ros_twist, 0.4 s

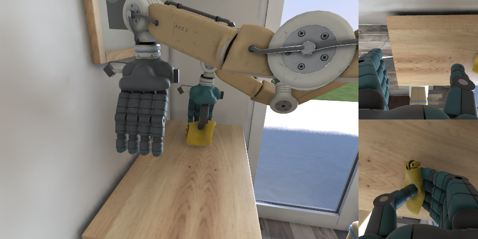R 589 -377 1058, 10 -2 -99, 24 -97 4, 6, tips 0 -15 177, 43 17 183, 14 17 183, -14 17 183, -43 17 183. L 680 -7 1196, 0 0 -100, 0 -100 0, 156, tips 0 97 180, 43 -93 183, 14 -93 183, -14 -93 183, -43 -93 183. Camera 506 472 1423, 19 -91 -38, -98 -20 0

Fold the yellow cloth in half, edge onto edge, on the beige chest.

right_twist: {linear: {x: 0.024, y: -0.083, z: -0.033}, angular: {x: 0.02, y: 0.10, z: 0.01}}
right_gripper: {position: 0.000}
right_thumb: {thumb_x: 0.000, thumb_y: 0.000, thumb_z: 0.000}
right_index: {index_x: 0.000, index_y: 0.000, index_z: 0.000}
right_middle: {middle_x: 0.000, middle_y: 0.000, middle_z: 0.000}
right_ring: {ring_x: 0.000, ring_y: 0.000, ring_z: 0.000}
right_little: {little_x: 0.000, little_y: 0.000, little_z: 0.000}
left_twist: {linear: {x: -0.001, y: 0.000, z: 0.000}, angular: {x: 0.00, y: 0.00, z: 0.00}}
left_gripper: {position: 0.156}
left_thumb: {thumb_x: 0.000, thumb_y: 0.000, thumb_z: 0.000}
left_index: {index_x: 0.000, index_y: 0.000, index_z: 0.000}
left_middle: {middle_x: 0.000, middle_y: 0.000, middle_z: 0.000}
left_ring: {ring_x: 0.000, ring_y: 0.000, ring_z: 0.000}
left_little: {little_x: 0.000, little_y: 0.000, little_z: 0.000}
